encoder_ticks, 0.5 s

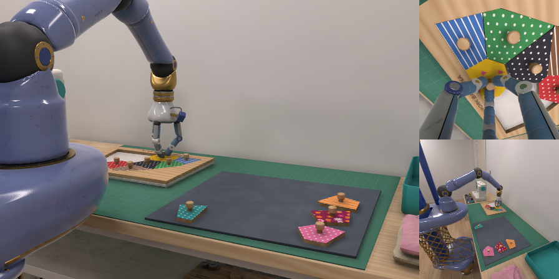R joints -9 60 0 68 1 52 -117, 634 97 37, -2 2 -100, -58 81 3, 11, tips 0 -12 146, 13 7 147, -12 8 146. Torso joints 529. Base. Camera -479 -627 346, 87 45 -20, 46 -89 -1
1947,2735,2052,2825,2062,2642,711,11,0,-12,146,13,7,147,-12,8,146,529,0,0,2048

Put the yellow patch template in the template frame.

1947,2735,2051,2824,2062,2642,711,33,0,-24,146,23,13,147,-22,13,147,529,0,0,2048
